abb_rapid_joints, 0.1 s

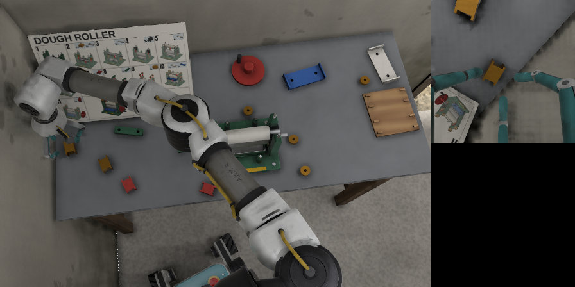R joints 81 -2 -87 42 -93 75 142, 647 169 65, 2 19 -98, 15 97 19, 53, tips 0 -45 200, 23 13 199, -23 13 199. Torso joints 370. Base. Camera 108 -70 1179, 28 -14 -95, -46 -89 0
MoveAbsJ [80.8,-2.0,-87.5,41.9,-92.6,75.3,142.0], vmax, fine, tool0;
g_MoveTo 53.0;
Set_thumb [0.0,-44.8,199.9];
Set_index [23.5,13.5,199.1];
Set_middle [-23.2,13.5,199.4];
Set_torso [370.3];
Set_base [0.0,0.0,0.0];

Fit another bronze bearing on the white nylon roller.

MoveAbsJ [80.6,-1.9,-87.6,42.1,-92.9,74.7,141.9], vmax, fine, tool0;
g_MoveTo 52.8;
Set_thumb [0.0,-45.5,199.8];
Set_index [23.7,13.5,199.5];
Set_middle [-23.1,13.3,199.4];
